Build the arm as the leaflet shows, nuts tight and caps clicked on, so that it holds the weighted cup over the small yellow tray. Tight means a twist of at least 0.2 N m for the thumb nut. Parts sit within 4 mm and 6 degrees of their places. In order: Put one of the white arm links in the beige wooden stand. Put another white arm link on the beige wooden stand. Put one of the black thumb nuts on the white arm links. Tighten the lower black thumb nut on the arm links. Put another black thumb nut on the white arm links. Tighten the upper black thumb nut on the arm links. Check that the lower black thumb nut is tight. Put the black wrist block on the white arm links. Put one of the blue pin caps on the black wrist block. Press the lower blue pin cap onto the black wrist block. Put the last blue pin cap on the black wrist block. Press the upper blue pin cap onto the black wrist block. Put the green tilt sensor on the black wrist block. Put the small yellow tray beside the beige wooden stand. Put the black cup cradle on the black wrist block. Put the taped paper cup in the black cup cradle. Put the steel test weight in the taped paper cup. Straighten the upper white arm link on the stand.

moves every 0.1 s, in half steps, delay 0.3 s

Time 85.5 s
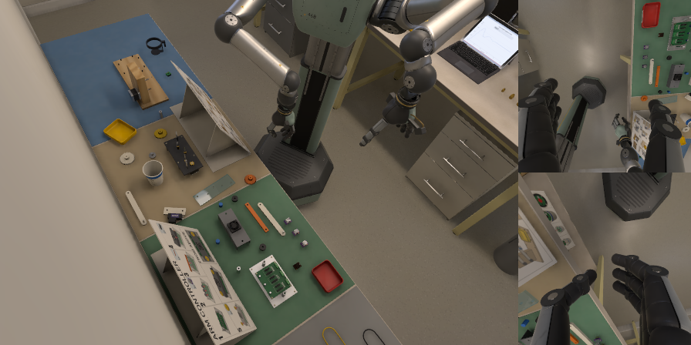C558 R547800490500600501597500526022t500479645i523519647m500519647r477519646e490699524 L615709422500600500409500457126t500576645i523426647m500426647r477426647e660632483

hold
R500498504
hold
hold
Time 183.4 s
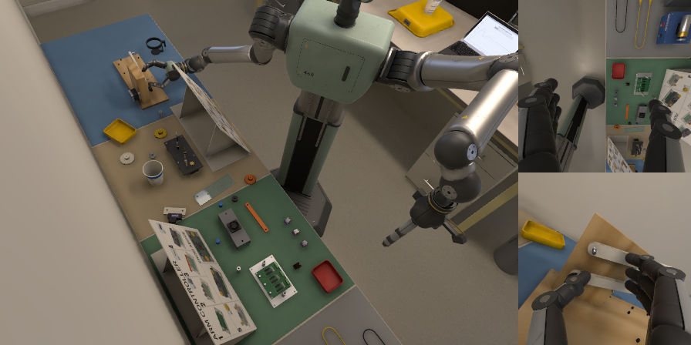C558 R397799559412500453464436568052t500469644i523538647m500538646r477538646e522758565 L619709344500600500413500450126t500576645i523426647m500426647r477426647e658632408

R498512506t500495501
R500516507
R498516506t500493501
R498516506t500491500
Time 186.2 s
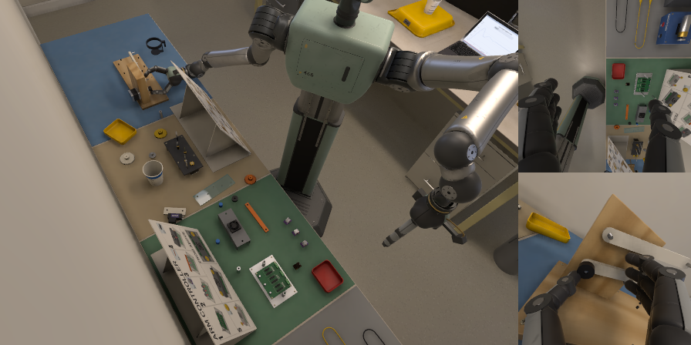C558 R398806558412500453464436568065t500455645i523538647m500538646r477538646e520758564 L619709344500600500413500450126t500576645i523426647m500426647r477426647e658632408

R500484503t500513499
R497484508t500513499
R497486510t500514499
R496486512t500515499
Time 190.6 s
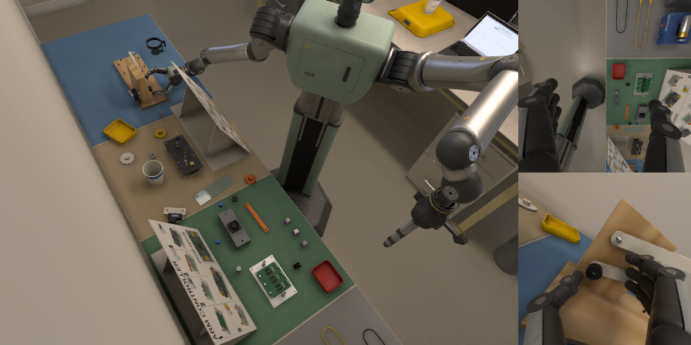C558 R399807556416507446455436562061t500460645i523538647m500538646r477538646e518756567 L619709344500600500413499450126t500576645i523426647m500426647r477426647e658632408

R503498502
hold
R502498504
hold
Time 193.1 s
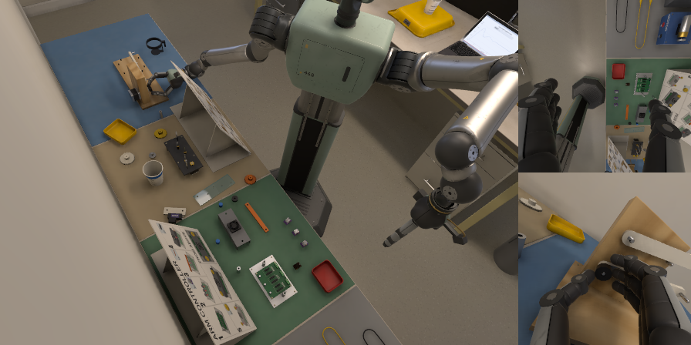C558 R400809553417507445454436562023t500477646i523517647m500517647r477517647e518756566 L619709344500600500413500450126t500576645i523426647m500426647r477426647e658632408

R504502498i500495500r500495500
Ri500494500r500495500
R503502500i500494500r500495500
R503500500t500502499i500499499m500498499r500500499
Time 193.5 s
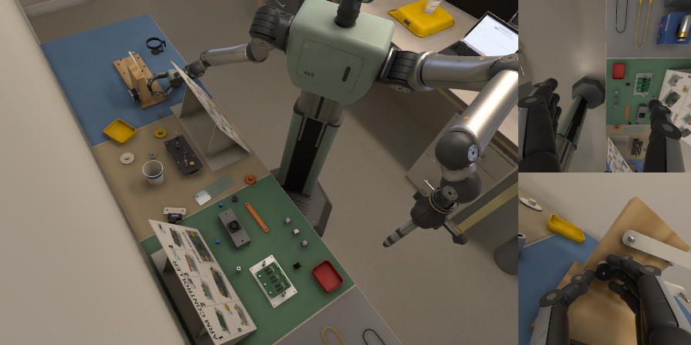C558 R400809553417507445454436562024t500476645i523511647m500518647r477511647e518756566 L619709344500600500413500450126t500576645i523426647m500426647r477426647e658632408

Rt500512496i500497498m500493498r500496498
Rt500520492i500493496m500487496r500492496
Rt500525489i500489495m500484495r500489495
Rt500521491i500491496m500483494
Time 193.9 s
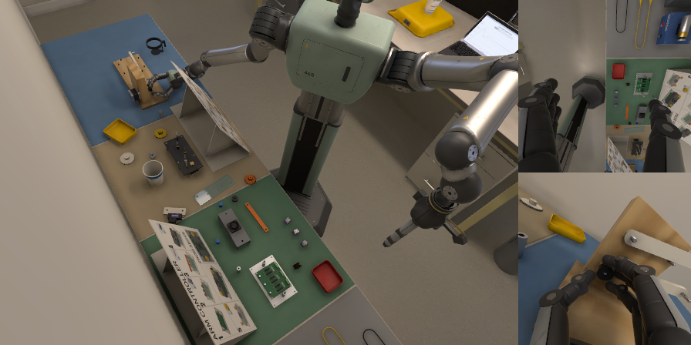C558 R400810553417507445454436562025t500477645i523506646m500520647r477507646e518756566 L619709344500600500413500450126t500576645i523426647m500426647r477426647e658632408

R500498503502500501500i500494497m500481493r500494497
R500496503495500496500m500479492r500497499
R499496502481500488500
R499496502470502480500i500499500m500478492
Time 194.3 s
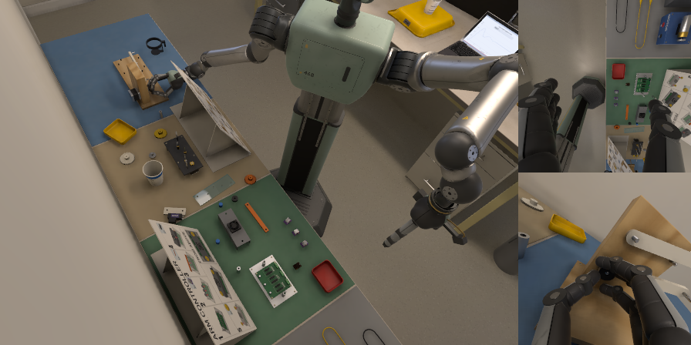C558 R401810552417507445454436562019t500485643i523497642m500521648r477498642e519757566 L619709344500600500413500450126t500576645i523426647m500426647r477426647e658632408

R499494502466504476500t500516493i500500501m500479493r500501501
R499496502472502481500t500518491i500499500m500478492r500499500
R499496504485500491500t500518492
hold
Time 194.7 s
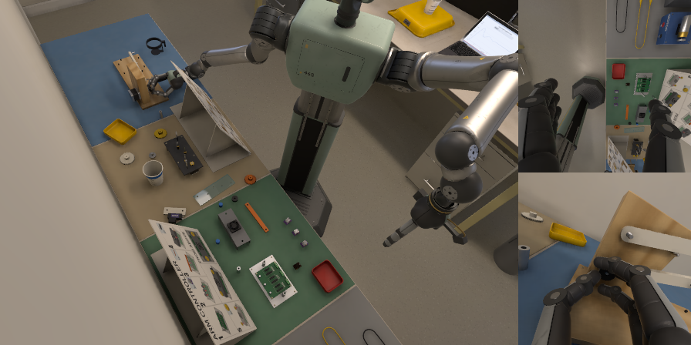C558 R401810552417507445449452571018t500485643i523495641m500521647r477495641e518757565 L619709344500600500413500450126t500576645i523426647m500426647r477426647e658632408

Rm500477492
hold
R498496503488502493500
R499496502466504479500
R499494502452504468500
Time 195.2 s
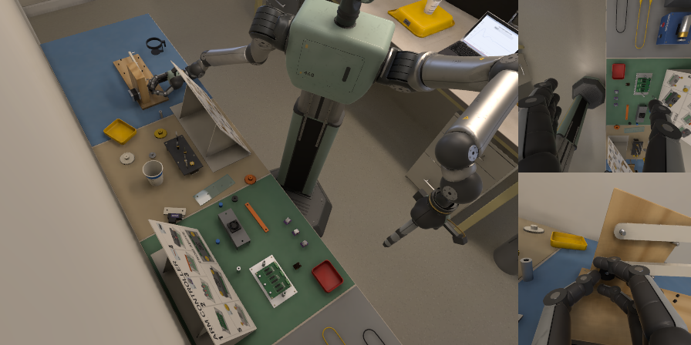C558 R401810552417507444446463576018t500485643i523494641m500521647r477494641e518758564 L619709344500600500413500450126t500576645i523426647m500426647r477426647e658632408

R498494503447504464500
R498494503458504473500
R498496506480502487500
R498496506
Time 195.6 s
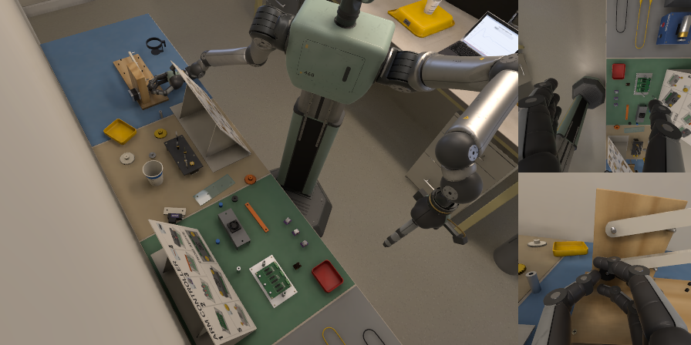C558 R401809552417507445444487582018t500485643i523494641m500521648r477494641e517759563 L619709344500600500413500450126t500576645i523426647m500426647r477426647e658632408

hold
hold
R496496505485502491500
R496496505467504480500
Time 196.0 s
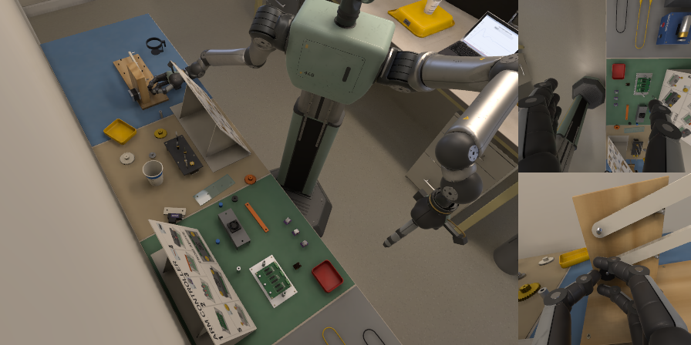C558 R401809552417507444445510583018t500485643i523494641m500521648r477494641e516760561 L619709344500600500413500450126t500576645i523426647m500426647r477426647e658632408

R496494505463504476500
R498496506467504477500
R498496506478502486500
hold
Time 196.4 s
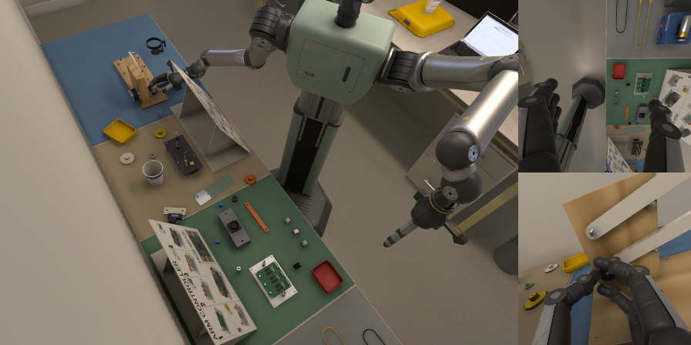C558 R401809552417507445447524582018t500485643i523494641m500521648r477494641e516760561 L619709344500600500413500450126t500576645i523426647m500426647r477426647e658632408

Ri500499500m500476491
hold
R500500503500500500500
hold
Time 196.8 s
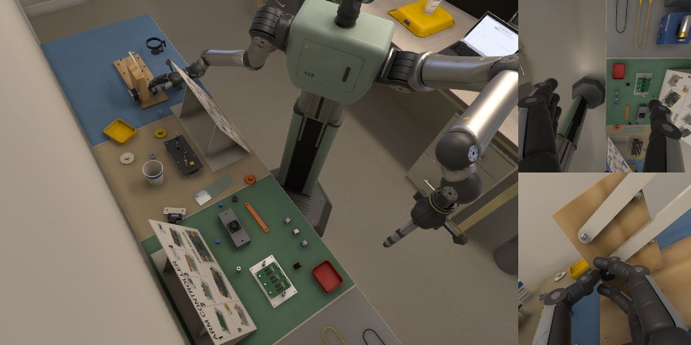C558 R401809552417507444452542577018t500486643i523493641m500521648r477494641e515761559 L619709344500600500413500450126t500576645i523426647m500426647r477426647e658632408

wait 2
R502500501
hold
Rm500474490r500499500
hold
Rt500516493m500479492
R499498504t500508497m500488496
R498498506502500501500t500499500m500499500r500501500
R495498506503500502500i500501500m500501500
R496496505503500502500r500502500
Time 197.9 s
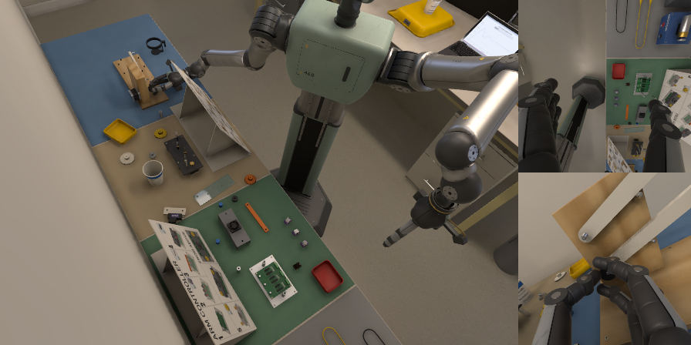C558 R401809551417507445452542577018t500486643i523493641m500522648r477493641e515761559 L619709344500600500413500450126t500576645i523426647m500426647r477426647e658632408

Rt500500499i500502500m500501500r500502500
R499498504503500502500i500503500m500502499r500503500
Rt500496500i500508502m500505500r500508502
R500500503503500502500t500490501i500517504m500506500r500517504
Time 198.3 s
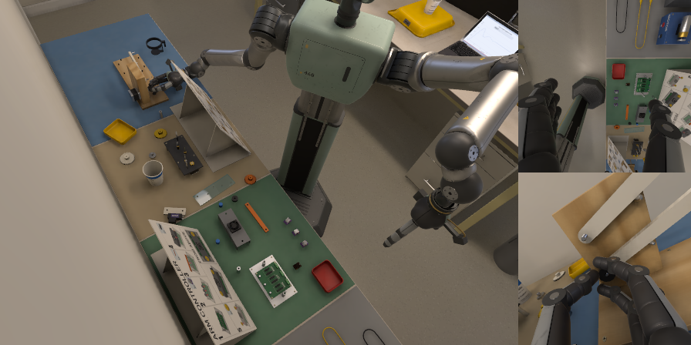C558 R401809552417507445451540578022t500483644i523494641m500523648r477494641e515761560 L619709344500600500413500450126t500576645i523426647m500426647r477426647e658632408

R500500503513500510500t500484501i500519504m500508499r500519504
R500500503528498519500t500487501i500522504m500504499r500522504
R499500504542496527500t500494500i500517502m500501499r500517502
R500500503550496533500t500500501i500512501m500498499
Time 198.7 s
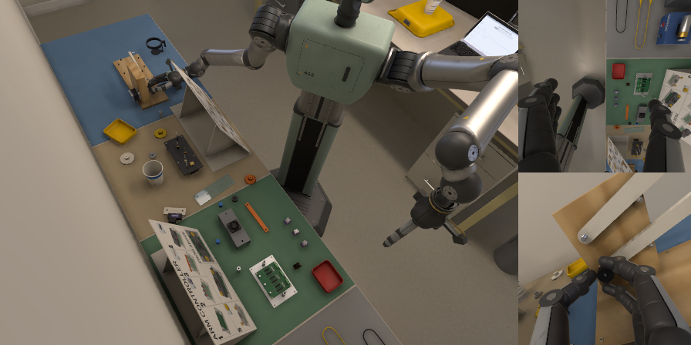C558 R400809552417507445451536579032t500477644i523505643m500527648r477505643e515760560 L619709344500600500413500450126t500576645i523426647m500426647r477426647e658632408

R502500501553496536500t500503501m500497500r500506501
R502500501553494536500t500504500m500497500
R500500503553494536500m500497500
R500500503553496536500
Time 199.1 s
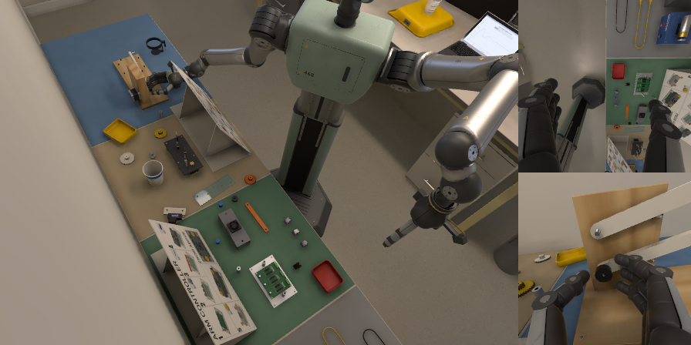C558 R400809553417507445445498583043t500469645i523524646m500529647r477524646e516759562 L619709344500600500413500450126t500576645i523426647m500426647r477426647e658632408

R502498501553496536500t500501500
R502500501553496536500
R503500502540496526500
R502498501519498512500
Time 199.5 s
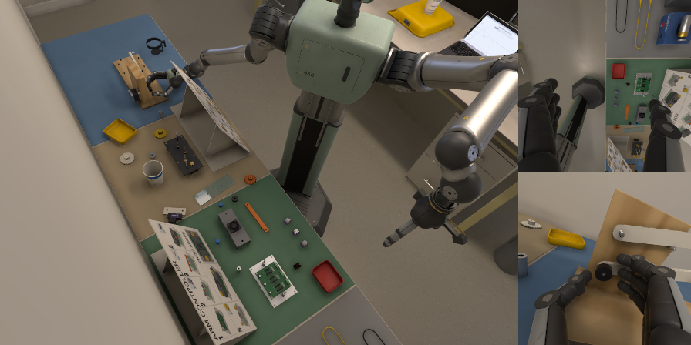C558 R400809553417507445449452571037t500472645i523526646m500527647r477526647e517757565 L619709344500600500413500450126t500576645i523426647m500426647r477426647e658632408

hold
hold
hold
Rr500499500
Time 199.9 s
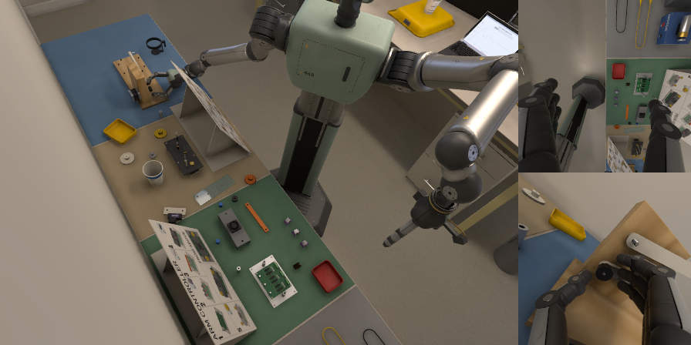C558 R400809553417507445457429555036t500472645i523526646m500526647r477526647e518756567 L619709344500600500413500450126t500576645i523426647m500426647r477426647e658632408

Rt500504500i500497501m500496500r500496500
Rt500505500i500496501m500495500r500495500
Rt500505500i500496500m500495500r500495500
Rt500505500i500494500m500495500r500495500
Rt500505500i500494500m500495500r500495500
Rt500505500i500495500m500495500r500495500
Rt500505500i500494500m500499500r500495500
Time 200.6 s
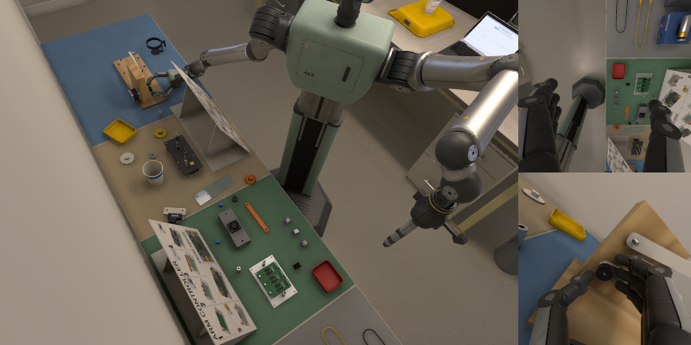C558 R400809553417507445457429556028t500476645i523523647m500522647r477522647e518756567 L619709344500600500413500450126t500576645i523426647m500426647r477426647e658632408

R503500500t500500499i500494500r500495500
R501502498t500499500i500494500r500495500
R501502498i500494500r500494500
R503500500498500499500i500494500m500499500r500494500
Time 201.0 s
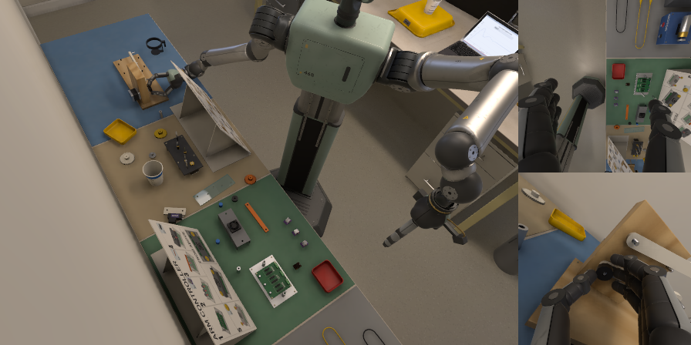C558 R400809553417507445457429556022t500480645i523516647m500520647r477516647e518756567 L619709344500600500413500450126t500576645i523426647m500426647r477426647e658632408

R503500500i500494500r500494500
Ri500494500r500494500
Rt500510497i500496498m500493498r500496498
Rt500519492i500493495m500488496r500493495
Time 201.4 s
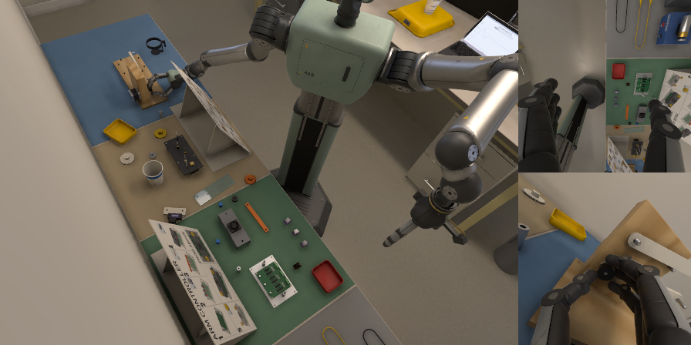C558 R400810552417507445456430556025t500479645i523510647m500522647r477510647e518756567 L619709344500600500413500450126t500576645i523426647m500426647r477426647e658632408

Rt500525488i500490494m500484494r500490494
Rt500518492i500494497m500485495r500494497
Rt500511496i500499500m500486496r500499500
Rt500505498i500504502m500487496r500504502
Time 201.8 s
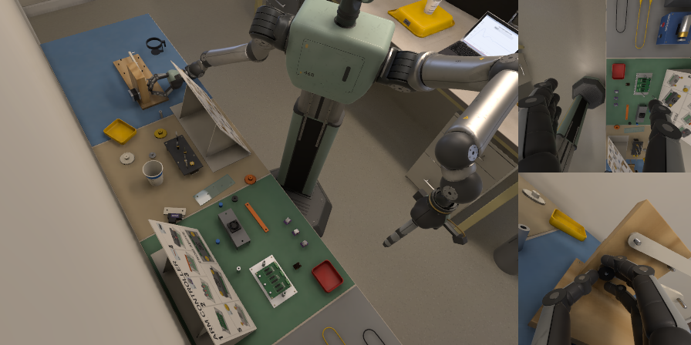C558 R400810552417507445456430556022t500482645i523504646m500522647r477504646e518756567 L619709344500600500413500450126t500576645i523426647m500426647r477426647e658632408

hold
Rm500488497
hold
hold
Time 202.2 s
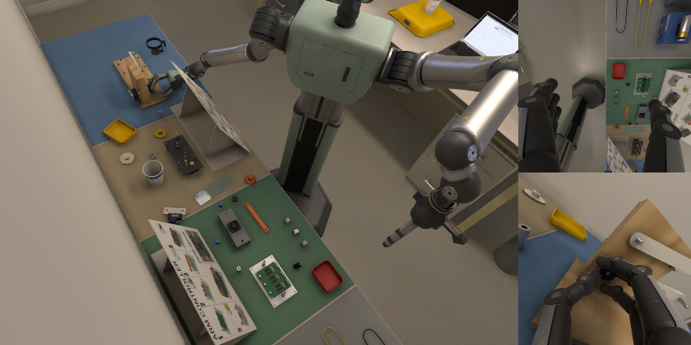C558 R400810552417507445456430556020t500485644i523499643m500523647r477499643e518756567 L619709344500600500413500450126t500576645i523426647m500426647r477426647e658632408

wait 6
R502498501486502492500
R502498501473502482500
R502496501466504479500
R503496500466504479500
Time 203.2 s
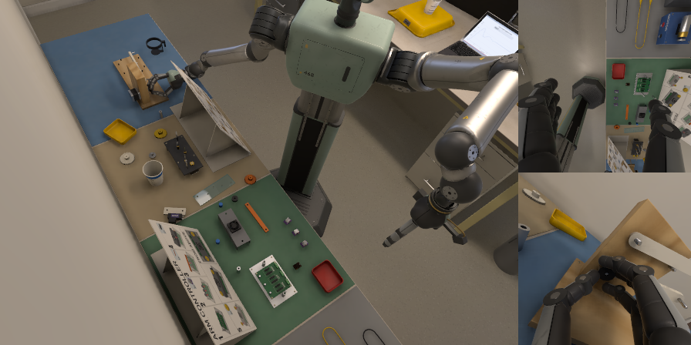C558 R400810552417507445456430556020t500484644i523501644m500522647r477501644e518756567 L619709344500600500413500450126t500576645i523426647m500426647r477426647e658632408

R503496500478502486500t500511496i500499500m500489497r500499500
R502496501t500514494i500497499m500487496r500498499
Rt500516493i500496498m500486495r500496498
Rt500518492i500496498m500484495r500496498
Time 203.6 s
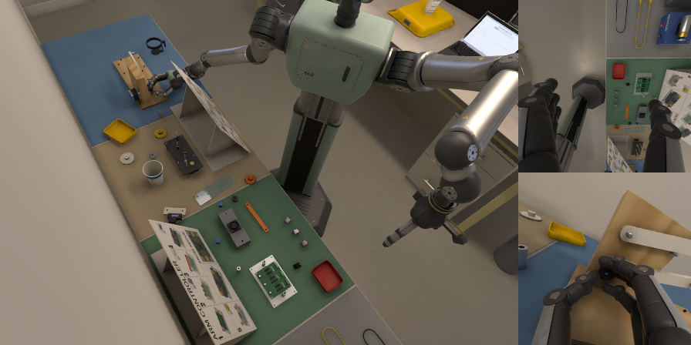C558 R400810552417507445449451571020t500484644i523501644m500521647r477501644e518757565 L619709344500600500413500450126t500576645i523426647m500426647r477426647e658632408

Rt500520491i500496498m500482494r500496498
Rt500521490r500497499
R500494503486500492500m500480493r500497499
R500492503464502478500i500498499m500481493
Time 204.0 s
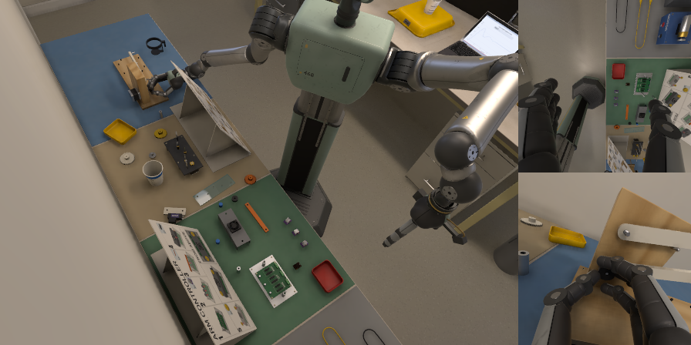C558 R400810552417507445448455572019t500485644i523498643m500521647r477499642e518758565 L619709344500600500413500450126t500576645i523426647m500426647r477426647e658632408

R500492503452504468500
R500492503446506466500
R500492503458504473500
R499492504480502487500m500480493
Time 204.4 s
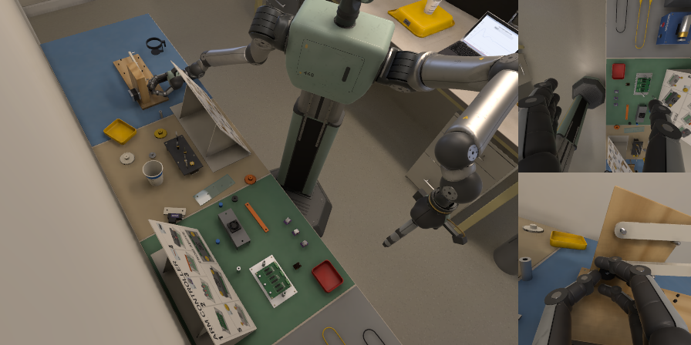C558 R401810552417507445445468577018t500486644i523496641m500522647r477495641e518758564 L619709344500600500413500450126t500576645i523426647m500426647r477426647e658632408

Rt500519491
R498492506497500500500
hold
hold
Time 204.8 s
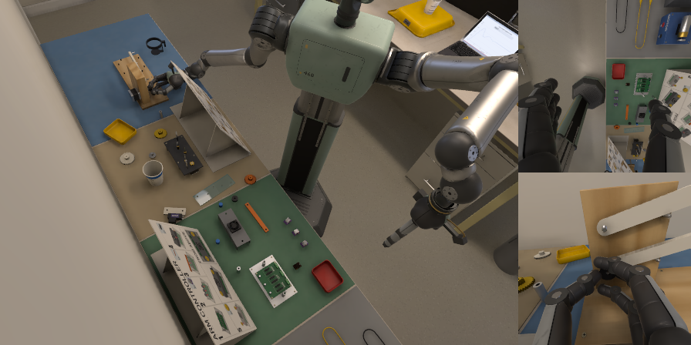C558 R401810551417508445445501583018t500486643i523495641m500522647r477495641e517760562 L619709344500600500413500450126t500576645i523426647m500426647r477426647e658632408

R498492506485502491500
R498492506472504481500
R498492506464504478500
R497490508466504479500
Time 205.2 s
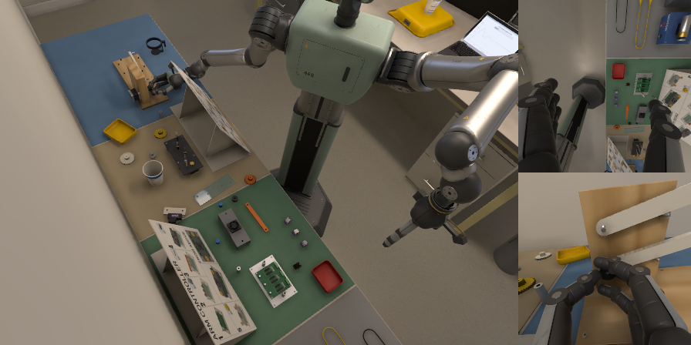C558 R401810551417507445445502583018t500486644i523495641m500522647r477495641e517759562 L619709344500600500413500450126t500576645i523426647m500426647r477426647e658632408

R497492508480502487500
Rt500518491
R495492509497500500500
hold
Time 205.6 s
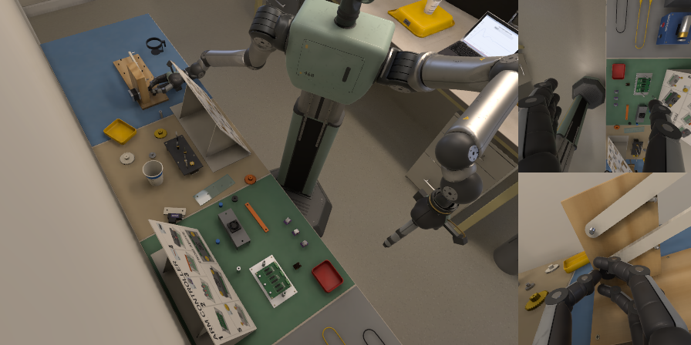C558 R401810551417507445448526581018t500487643i523494641m500522647r477495641e516761560 L619709344500600500413500450126t500576645i523426647m500426647r477426647e659632408

hold
R497492508489502494500
R497492508481504488500
R495494509485502491500
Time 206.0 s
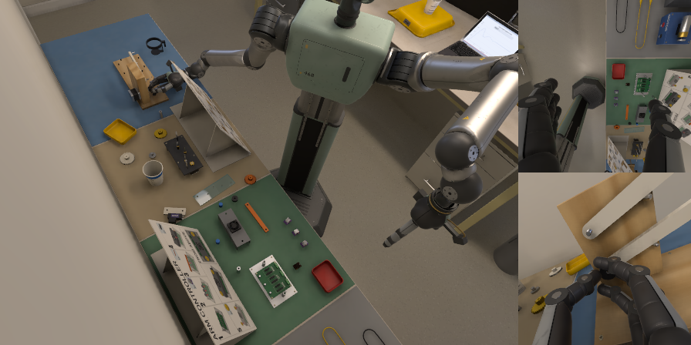C558 R401809551417507444449532580018t500486644i523494641m500522647r477495641e515760560 L619709344500600500413500450126t500576645i523426647m500426647r477426647e659632408

R497498508
hold
hold
R500500503
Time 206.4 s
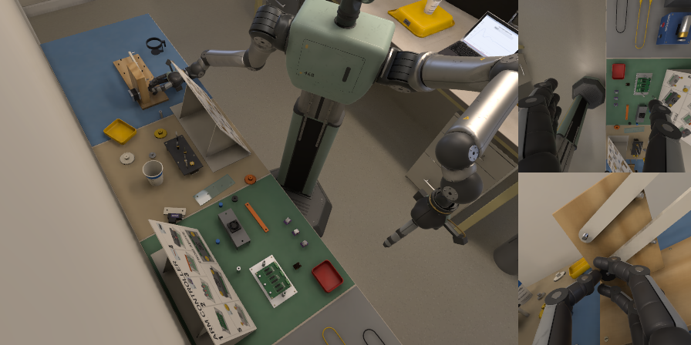C558 R401809551417507445452542577018t500486643i523494641m500522647r477495641e515761559 L619709344500600500413500450126t500576645i523426647m500426647r477426647e658632408

hold
Ri500499500m500478492r500499500
hold
R502500501
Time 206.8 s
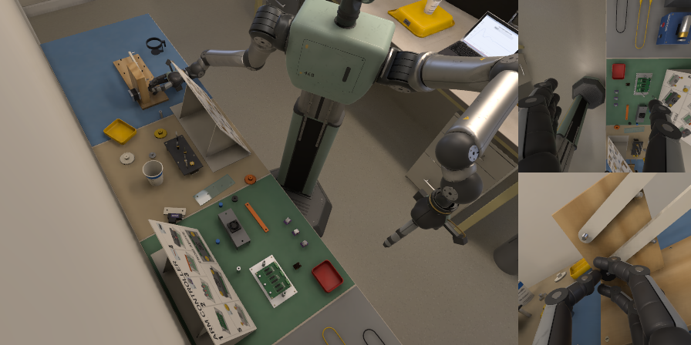C558 R401809551417507445452543577018t500487643i523494641m500522647r477495641e515761559 L619709344500600500413500450126t500576645i523426647m500426647r477426647e658632408

hold
hold
hold
hold
hold
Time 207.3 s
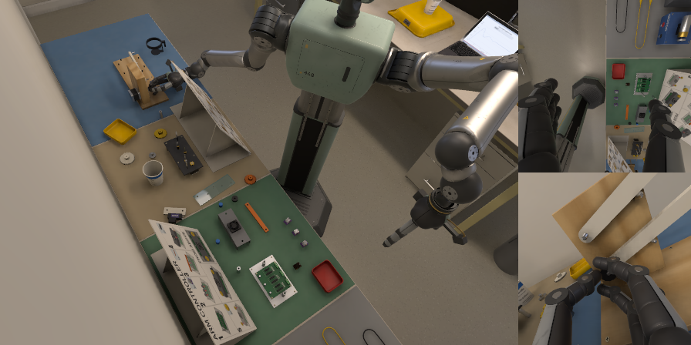C558 R401809551417507445452542577018t500487643i523493641m500523648r477494641e516761559 L619709344500600500413500450126t500576645i523426647m500426647r477426647e658632408

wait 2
R499498504502500501500t500514494m500481494
R497498508t500505498m500492498
R497498508502500501500t500499500m500501500
R498498506503500502500i500501500r500501500
R496498505503500502500t500500499i500502500r500502500
Rm500501500
R500498503502500501500t500499499i500504500m500503500r500504500
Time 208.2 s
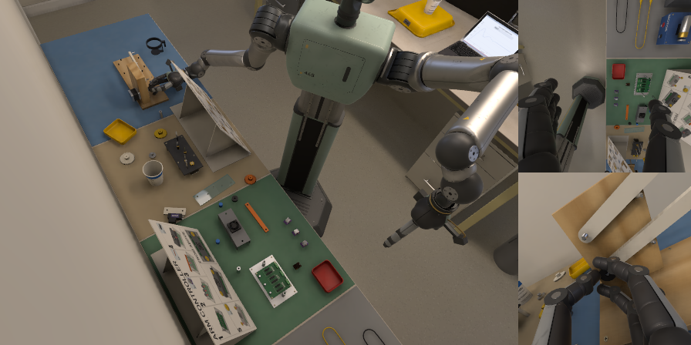C558 R401809551417507445452541577020t500485644i523493641m500523648r477494641e515761559 L619709344500600500413500450126t500576645i523426647m500426647r477426647e658632408

R500500503506500505500t500495500i500511503m500506500r500511503
R499502504520498513500t500489500i500517504m500508499r500517504
R499502504536496522500t500485500i500522504m500508499r500521504
R499500504547496531500t500489501i500519503m500504499r500519503
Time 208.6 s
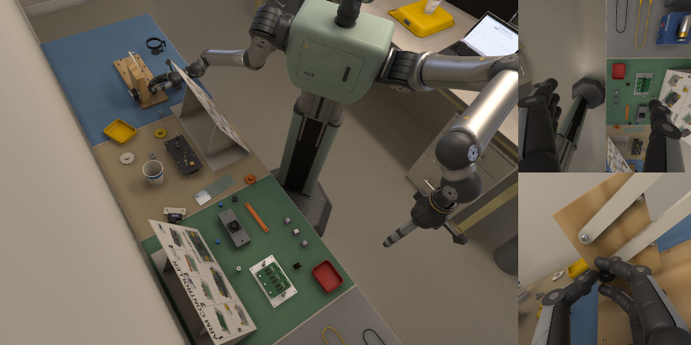C558 R400808552417507445451538578025t500482644i523496641m500525648r477497641e515761560 L619709344500600500413500450126t500576645i523426647m500426647r477426647e658632408

R500500503552496535500t500496501i500516502m500501500r500515502
R502500501553496536500t500501501m500498500
R502500501553496536500t500503500r500506501
R502500501553494536500m500497500
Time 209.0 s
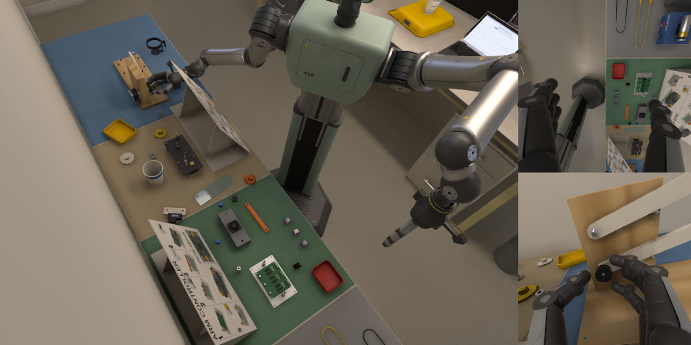C558 R400809553417507445445506583045t500470644i523518645m500532647r477518645e516759562 L619709344500600500413500450126t500576645i523426647m500426647r477426647e658632408

R503498502553494536500m500497500
R500498503553496536500t500501500m500497500
R500500503550496533500m500497500
R502500501531498522500m500497500
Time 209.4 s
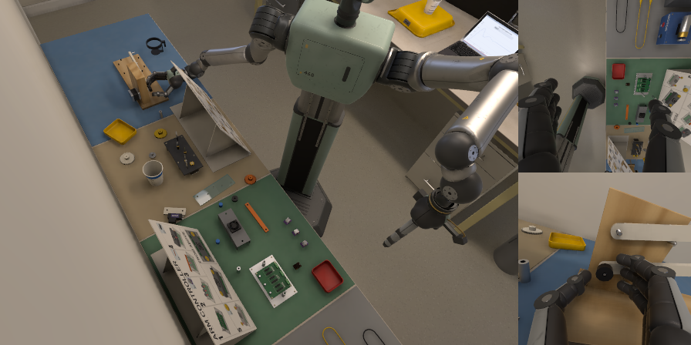C558 R400809553417507445447458574041t500472645i523525646m500530647r477526647e517758565 L619709344500600500413500450126t500576645i523426647m500426647r477426647e658632408

hold
hold
R502498501
Rt500501500i500499501m500498500r500498500
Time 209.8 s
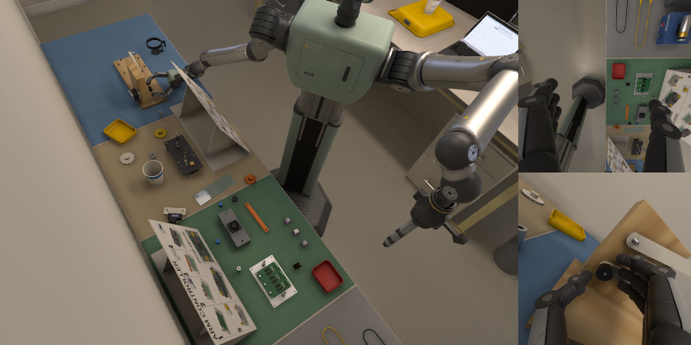C558 R400809553417507445457429556037t500472645i523525646m500527647r477526647e518756567 L619709344500600500413500450126t500576645i523426647m500426647r477426647e658632408

Rt500504500i500496501m500495500r500495500
R500498503m500495500
Rt500504500i500495500m500495500r500495500
Rt500504500i500494500m500495500r500495500
Rt500504500i500494500m500495500r500495500
Rt500504500i500494500m500494500r500495500
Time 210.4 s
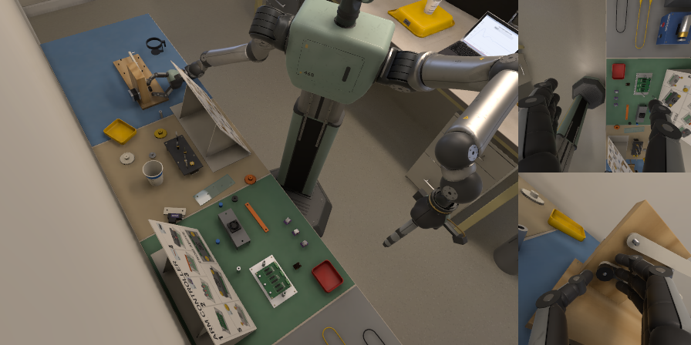C558 R400809552417507445457430556032t500474645i523524647m500523647r477523647e518756567 L619709344500600500413500450126t500576645i523426647m500426647r477426647e658632408

R503500500t500504500i500494499m500500499r500495500
Rt500499500i500494500m500500499r500495500
R504502498i500495500r500495500
Ri500495500r500495500
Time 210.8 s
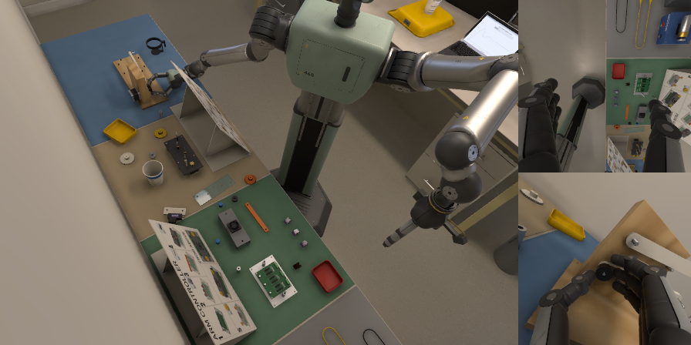C558 R400809553417507445457430557023t500478645i523517647m500519647r477518647e518756567 L619709344500600500413500450126t500576645i523426647m500426647r477426647e658632408

Rt500499500i500494500m500499500r500495500
Ri500494500r500495500
Ri500495500r500495500
Rt500504499i500498499m500496499r500498499
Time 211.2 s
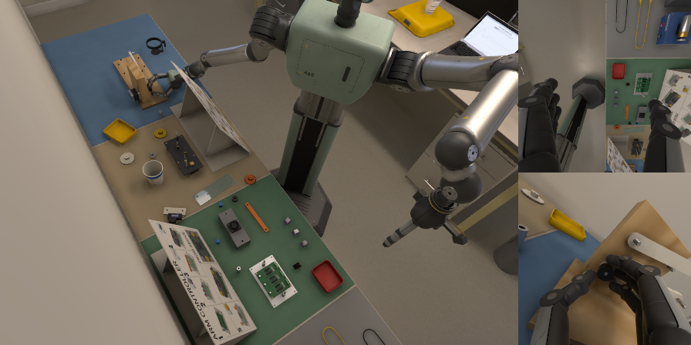C558 R400810552417507445457430557025t500478645i523511647m500521647r477512647e518756567 L619709344500600500413500450126t500576645i523426647m500426647r477426647e658632408

Rt500513496i500495497m500491497r500495497
Rt500522491i500491495m500486496r500491495
Rt500522490i500490495m500485495r500490495
Ri500491496m500483494r500491496
